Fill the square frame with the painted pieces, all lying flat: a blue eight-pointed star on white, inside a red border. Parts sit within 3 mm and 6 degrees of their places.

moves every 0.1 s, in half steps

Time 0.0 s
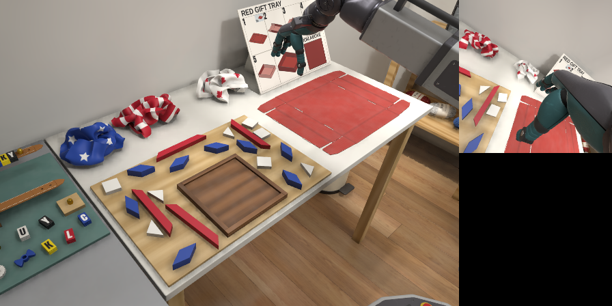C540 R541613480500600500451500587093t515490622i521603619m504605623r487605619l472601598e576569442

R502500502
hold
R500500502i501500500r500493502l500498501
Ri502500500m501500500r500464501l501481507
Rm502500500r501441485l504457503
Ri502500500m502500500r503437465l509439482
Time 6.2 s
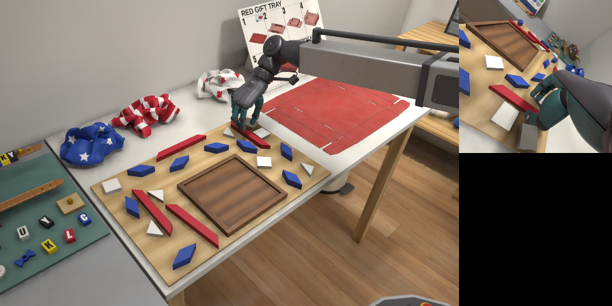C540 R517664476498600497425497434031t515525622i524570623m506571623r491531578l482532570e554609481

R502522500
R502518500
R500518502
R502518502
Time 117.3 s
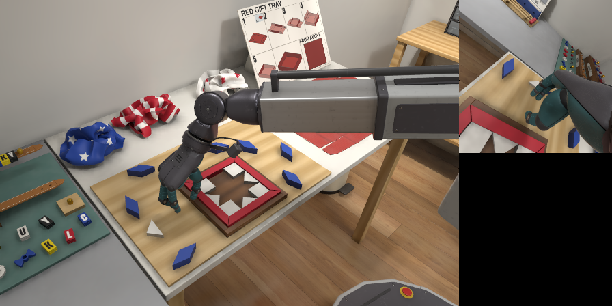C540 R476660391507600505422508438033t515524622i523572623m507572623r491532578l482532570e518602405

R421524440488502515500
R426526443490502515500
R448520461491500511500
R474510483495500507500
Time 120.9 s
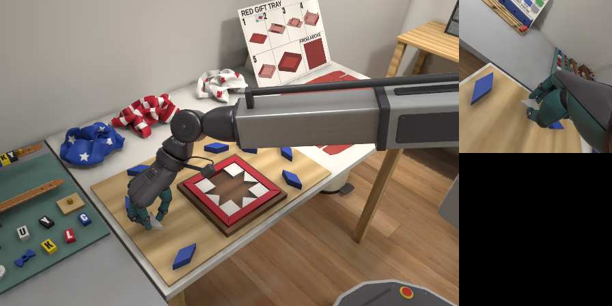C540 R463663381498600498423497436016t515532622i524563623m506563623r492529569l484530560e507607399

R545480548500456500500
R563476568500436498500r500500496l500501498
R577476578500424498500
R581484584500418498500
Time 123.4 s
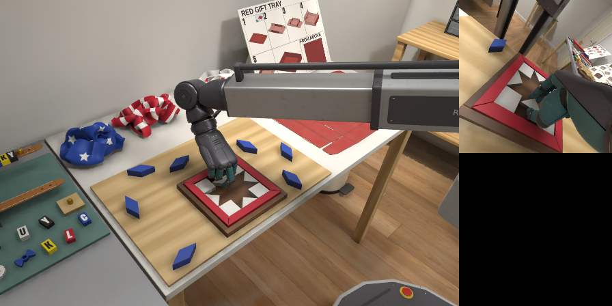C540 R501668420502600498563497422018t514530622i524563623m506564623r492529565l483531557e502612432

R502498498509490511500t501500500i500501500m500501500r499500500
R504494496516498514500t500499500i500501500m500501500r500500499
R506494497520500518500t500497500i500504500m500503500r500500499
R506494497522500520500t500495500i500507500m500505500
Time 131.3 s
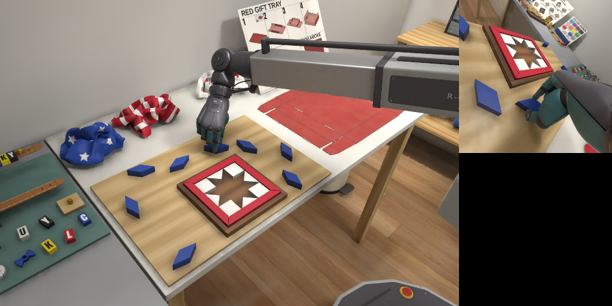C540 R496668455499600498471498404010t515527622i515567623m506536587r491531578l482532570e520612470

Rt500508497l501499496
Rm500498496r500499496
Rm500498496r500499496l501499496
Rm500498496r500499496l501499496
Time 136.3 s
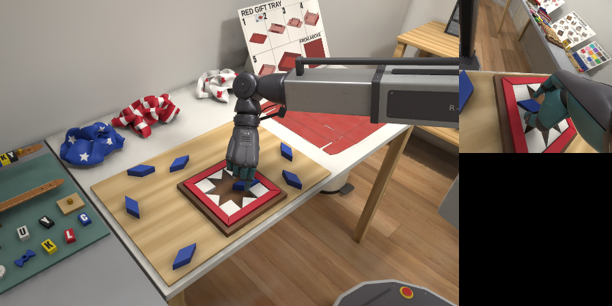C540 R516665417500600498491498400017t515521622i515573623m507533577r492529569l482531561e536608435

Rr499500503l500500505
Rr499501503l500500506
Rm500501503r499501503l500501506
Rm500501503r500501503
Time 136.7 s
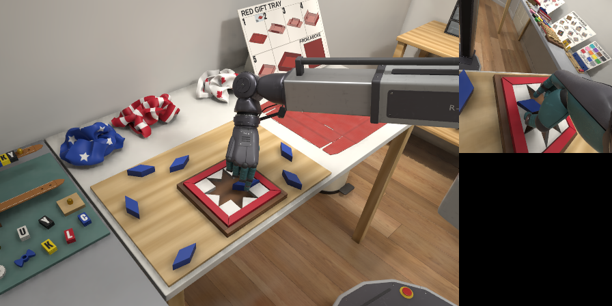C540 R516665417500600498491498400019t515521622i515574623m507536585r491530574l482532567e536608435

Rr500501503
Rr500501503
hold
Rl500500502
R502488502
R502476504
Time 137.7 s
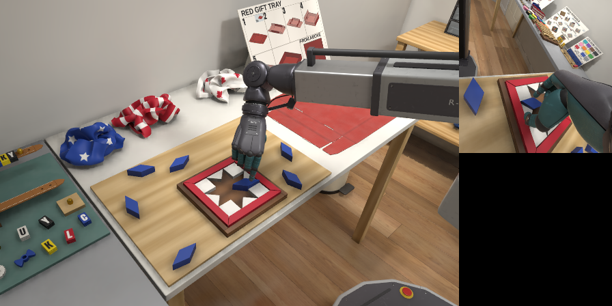C540 R519660421500600498483498402019t515521622i515574623m507536587r491531578l481532571e545603440

R577486599500552500500
R581500604500556500500
R584520608500558500500
R581532602500556500500
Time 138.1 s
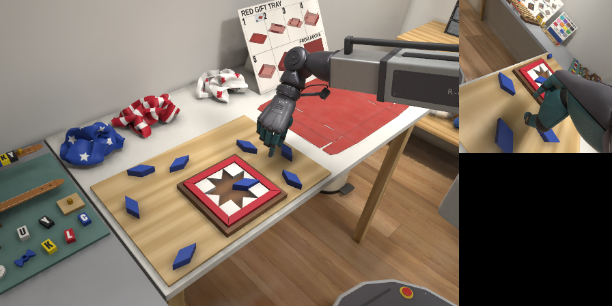C540 R538659445499600498442497419019t515521622i515574623m507536587r491531578l481532571e569603454

R558528572502540500500
R530516539502520498500
R510506515502508498500
hold
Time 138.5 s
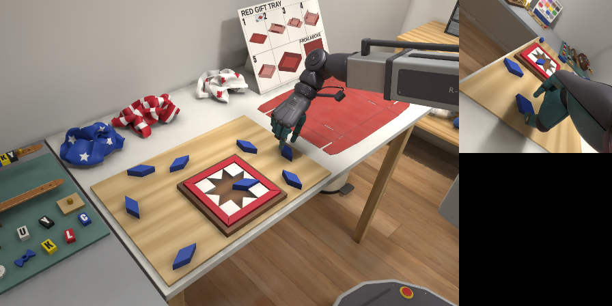C540 R546663455499600498427498432019t515521622i515574623m507536587r491531578l481532571e580606460

hold
hold
hold
R502506500
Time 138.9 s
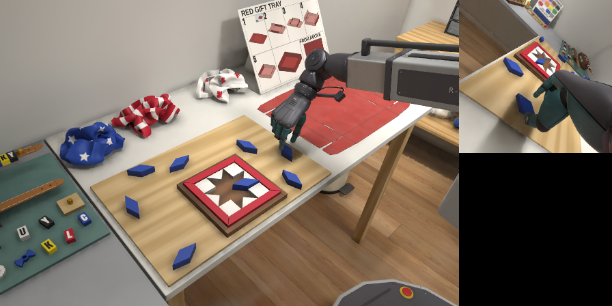C540 R546663455499600499427498432019t515521622i515574623m507536587r491531578l481532571e580606459

R502512500
R500514500
R500514500
R500514502
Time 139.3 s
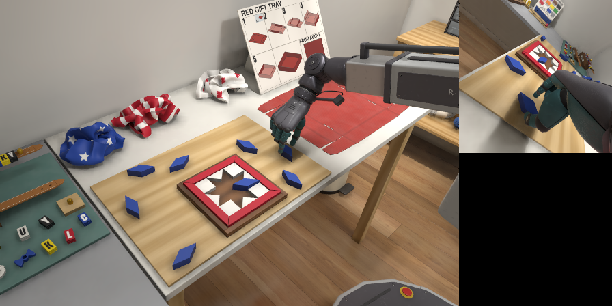C540 R546666454499600499427498431019t515521622i515574623m507536587r491531578l481532571e580608459

R502512502
R502510502
R500508502
hold
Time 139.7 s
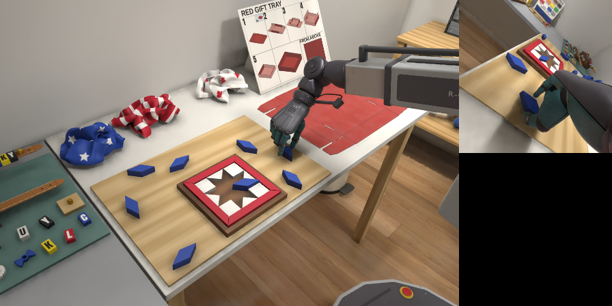C540 R546668454499600499427498432019t515521622i515574623m507536587r491531578l481532571e580610459

hold
Rt500502500i500499500
Rt500505500i500496500
hold
Rt500504500i500496500
Rt500504500i500495500
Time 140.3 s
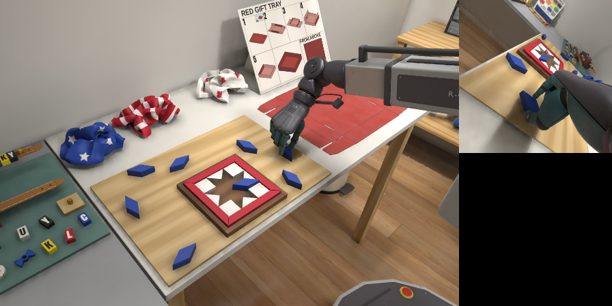C540 R545668454499600499427498432013t515526622i515570623m507536587r491531578l481532571e580610459

Rt500504500
Ri500495499
Rt500502499i500497499
Rt500506498i501493499m500499497r500499497l501500498
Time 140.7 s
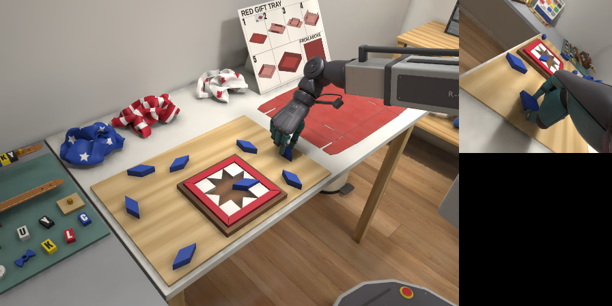C540 R545668454499600499427498432010t515527622i515567623m507536587r491531578l481532571e580610459

Rt500507498i501493499m500498496r500499496l502499496
Rm500498496r500499496
Rm500498496r500499496l502500496
Rt501507498m500498496r500499496l502500496
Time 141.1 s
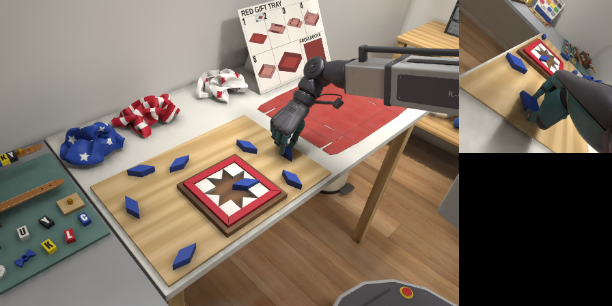C540 R545668454499600499427498432008t515528622i515567623m507534582r492530574l483531566e580610459

Rm500498496r500499496
Rm500499496r500499496l501499496
R502498502m500499496r500499496
R502490502
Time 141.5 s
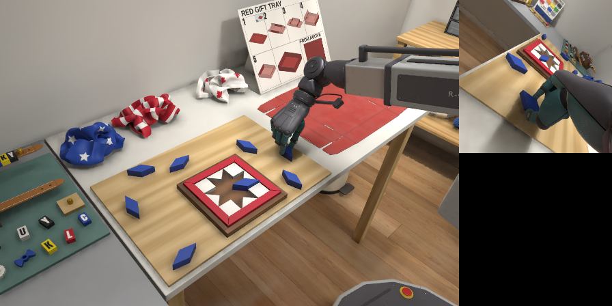C540 R546668454499600499427498432007t515528622i515567623m507533577r492529570l483530561e580610459

R500478502m500499496r500500496l500501498
R500468502
R498464500
R489470491500508502500m500501498r500500497
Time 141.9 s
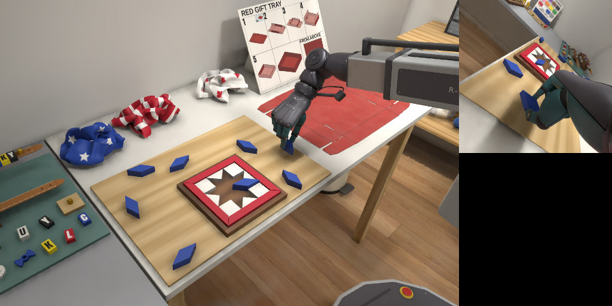C540 R545661454499600499427498432006t515528622i515567623m507532574r492529567l483531559e580605459

R473476477500520502500
R447474451502538500500
R420468430504554500500
R407474415506564501500
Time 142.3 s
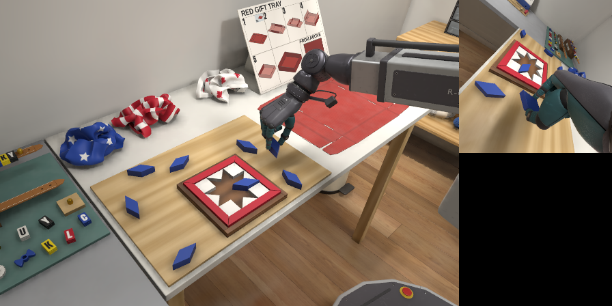C540 R532655442500600502409500457007t515528622i515567623m507533573r492529566l483531559e576600445

R402486412506568501500
R398506408504570502500
R400520412504566502500
R429518437504546504500
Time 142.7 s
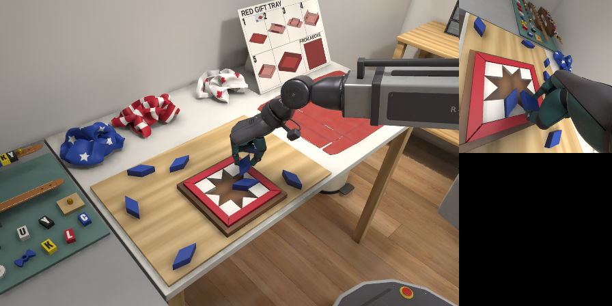C540 R512657424503600505400502504007t515528622i515567623m507533573r492529566l483531559e563600418

R462508468502524504500
R487502489500510502500
hold
R500500502500500502500
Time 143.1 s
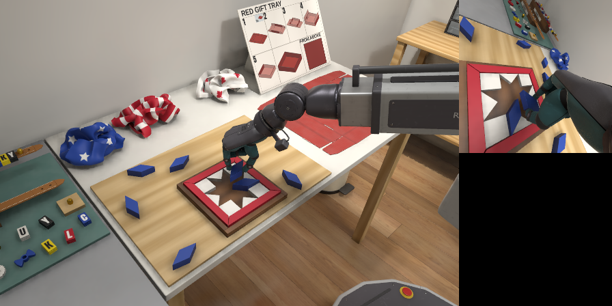C540 R509658421502600505401501511007t515528622i515567623m507533573r492529566l483531559e559601411

hold
hold
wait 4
R502500504
hold
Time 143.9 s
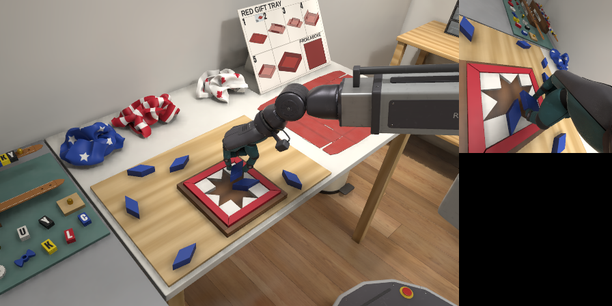C540 R509658421501600506401501511007t515528622i515567623m507533573r492529566l483531559e559601411

R500500504
hold
hold
R501506506500498498500
R499512508500496498500
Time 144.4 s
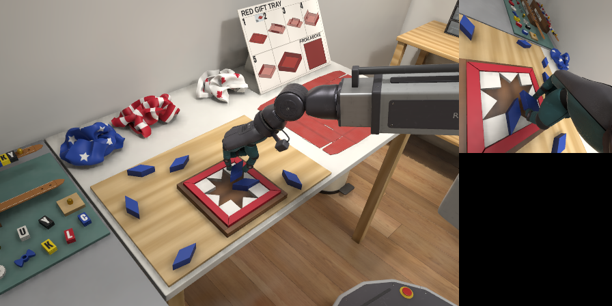C540 R509659422502600506400502510007t515528622i515567623m507533573r492529566l483531559e559601412

R499514508
R501512506498500500500
R502510504
R502508502498500502500
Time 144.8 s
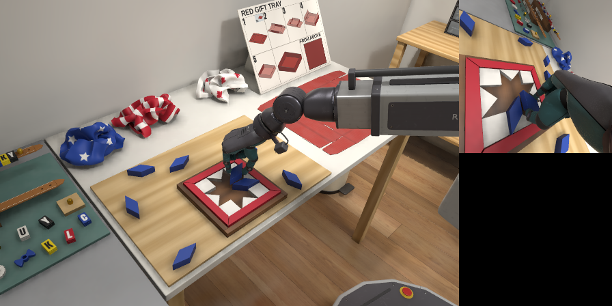C540 R509662422502600505400502509007t515528622i515567623m507533573r492529566l483531559e559604413

R502504500496500502500
R502502498494500503500
R504500498492500503500
R504500498492500505500
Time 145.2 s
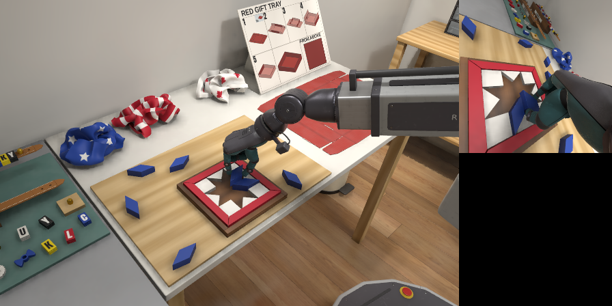C540 R509662422500600501400500509007t515528622i515567623m507533573r492529566l483531559e560605414

R504502502487500507500
R505504506483500510500
R503504508
R500504504494500503500
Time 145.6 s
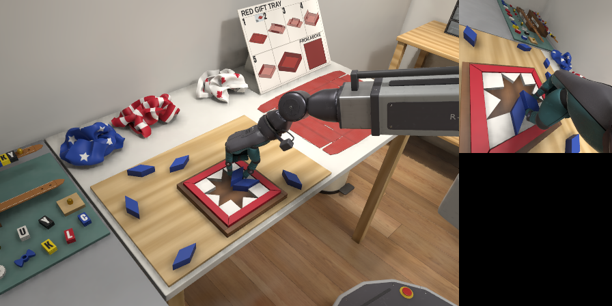C540 R510663422495600492401496510007t515528622i515567623m507533573r492529566l483531559e562607417

R500506502498500500500
R502506502
R502508502506498497500
R502508504512498495500
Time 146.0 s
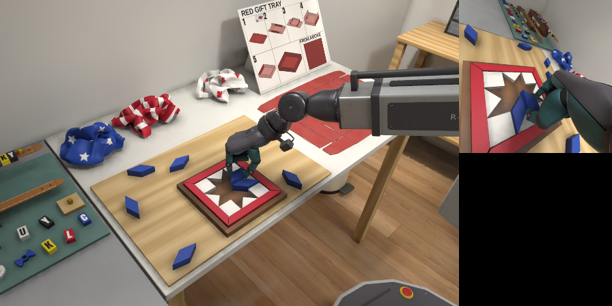C540 R510663422496600494400497509006t516529621i515568623m507533573r492529566l483531559e562607417

R505508506512498495500t500504500i501492499r500501498
R505510506510498495500
R505510506t497502500
R505512506t497501500i501492499
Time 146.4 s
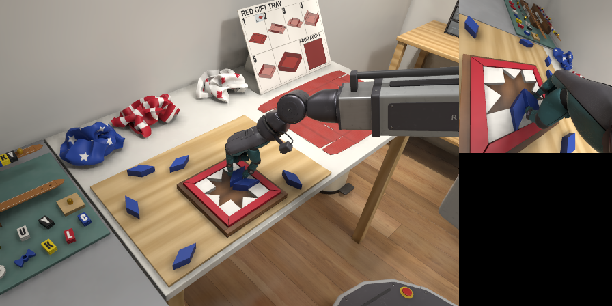C540 R511664422499600499400499508005t518532620i515569623m507533573r492529565l483531559e561606415

Rt499500500i500497500r499500500
Rt500499500i500499500r500499500l501500500
Rt499498501i500499500l501500500
Rt499497501i501500500l501500500
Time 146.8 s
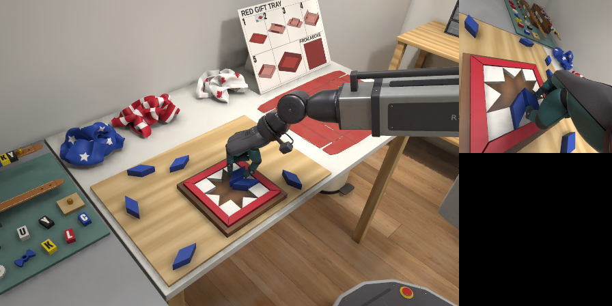C540 R511664423499600499400499508005t519532619i515572623m507533573r492529566l483531558e561606416

Rl500500501
Rt498494502i500502500l500500501
Rt498493502r500501500
Rt498491503
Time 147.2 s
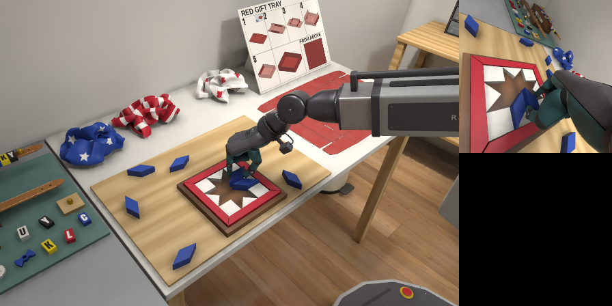C540 R511664423499600499400499508006t519532619i515574623m507533573r493529566l483531559e561606416

Rt497490503i500501499
Rt497489504
Rt497488504i500500499
Rt496487504i500499500r500500499
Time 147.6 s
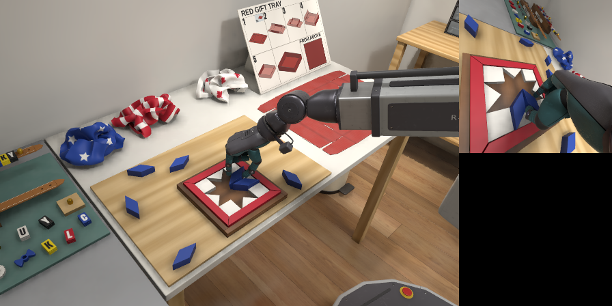C540 R511664423499600499400499508007t519531619i515574623m507533573r493529566l483531559e561606416

R502510502t496487504
Rt496486504
Rt496485504
Rt496484504
Rt496483504
Rt496482504
R504510502t495482504
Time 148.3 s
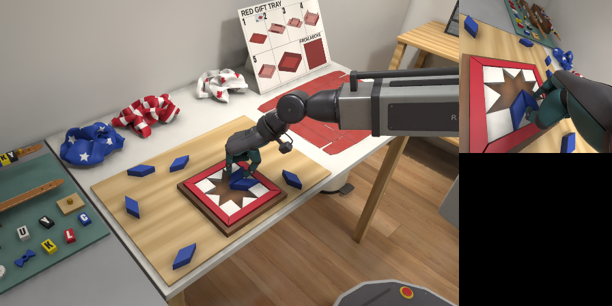C540 R511664422499600499400499508008t519531619i515574623m507533573r493529566l483531559e561606416

R504502502t495481504
R504494502t495481504
R502484504t498492501m500500502r499500502l500500502
R500474502t501507499m500501507r499501504l500500506
